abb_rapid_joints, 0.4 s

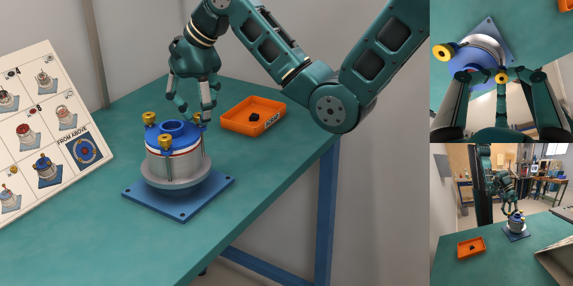R joints 0 23 108 17 -94 160, 527 31 1021, 0 0 -100, -89 -45 0, 23, tips 0 -19 151, 17 10 152, -18 10 152. Torso joints 772. Base. Camera -68 735 1494, 54 -67 -51, -80 -59 -6
MoveAbsJ [0.1,22.8,108.4,16.9,-94.2,160.0], vmax, fine, tool0;
g_MoveTo 23.3;
Set_thumb [0.0,-19.3,151.5];
Set_index [17.3,10.0,151.8];
Set_middle [-17.8,10.3,151.9];
Set_torso [772.3];
Set_base [0.0,0.0,0.0];

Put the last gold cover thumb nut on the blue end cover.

MoveAbsJ [-0.1,26.7,111.8,15.8,-103.1,163.3], vmax, fine, tool0;
g_MoveTo 37.7;
Set_thumb [0.0,-29.8,151.3];
Set_index [25.8,14.5,151.5];
Set_middle [-25.7,14.7,151.7];
